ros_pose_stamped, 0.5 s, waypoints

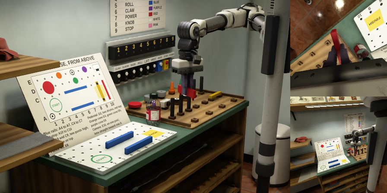R 490 212 148, -1 0 -100, -3 100 0, 11. Base. Camera -830 1109 568, 85 -46 -27, -48 -88 1
pose: {position: {x: 0.4900, y: 0.2117, z: 0.1481}, orientation: {x: 0.017, y: -1.000, z: 0.001, w: 0.004}}
gripper: {position: 0.0109}
base: {forward: 0.0000, left: 0.0000, turn_left: 0.000}

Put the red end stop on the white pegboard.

pose: {position: {x: 0.4800, y: 0.3072, z: 0.1132}, orientation: {x: 0.192, y: -0.981, z: -0.001, w: 0.001}}
gripper: {position: 0.0000}
